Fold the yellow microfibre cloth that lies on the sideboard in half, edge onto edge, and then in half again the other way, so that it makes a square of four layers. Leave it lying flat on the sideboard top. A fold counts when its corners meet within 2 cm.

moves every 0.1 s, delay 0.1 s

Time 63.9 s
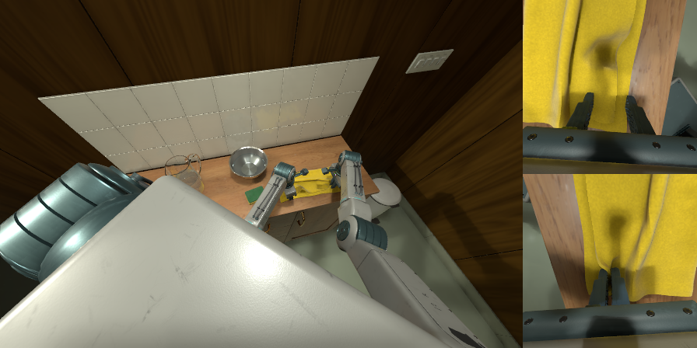C556 R590696361501600500478500598005e564618277 L534694349521597506526500403045e474648269

R499479501 L500474501500500498500
R499466505503500501500 L500474502
R498459509504500501500 L499478502501500498500
R498455513505500501500 L499485501
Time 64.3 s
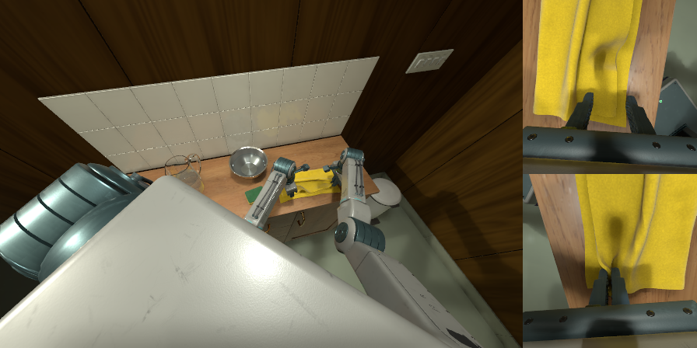C556 R590688362499600502478498598004e561620276 L533685350523597506526500403045e475648270

R497456517506500501500
R496459522508500502500
R495463525509500502500
R495470525509500502500
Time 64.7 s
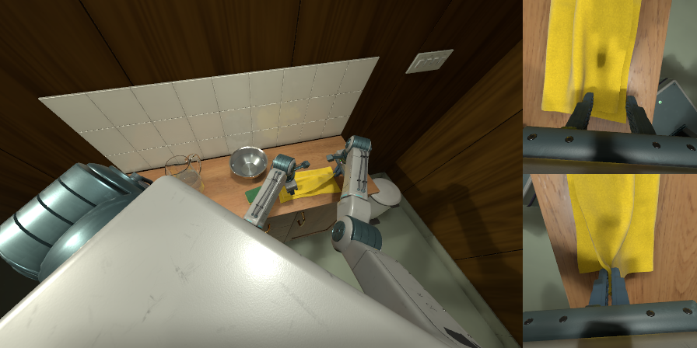C556 R589675368498600509479491597004e560618277 L533683350524597507526500403045e475648270

R495477521508500502500
R497486513
hold
hold
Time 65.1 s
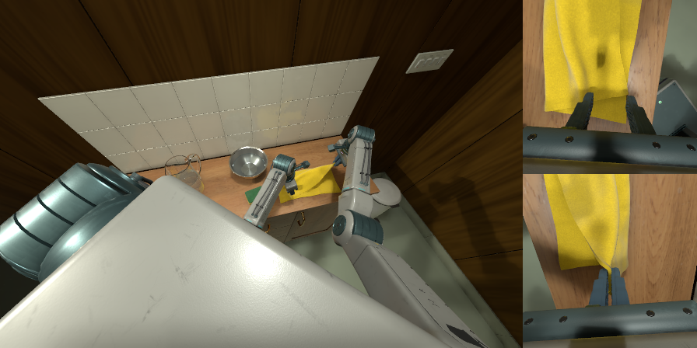C556 R587666376496598518479482596004e560615280 L533683350524597507526500403045e475648270

R500498499501500500500
hold
hold
hold
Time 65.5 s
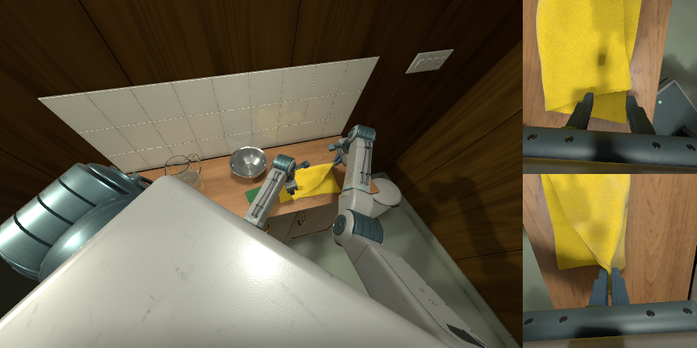C556 R587666376496598519479481596004e560615280 L533683350524597507526500403045e475648270

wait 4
R499500500501500500500
R497505506504500501500
R495513514508500502500
R493521521513500503500
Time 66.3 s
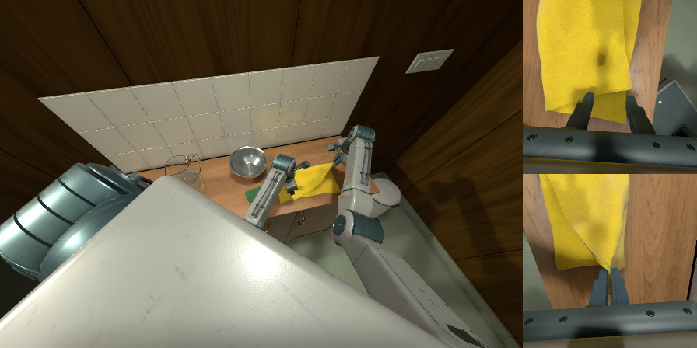C556 R587667377495598520479479596004e560615280 L533683350524597507526500403045e475648270

R492526524516500503500
R492531522517500503500
R493534518516500503500
R494533513514500503500
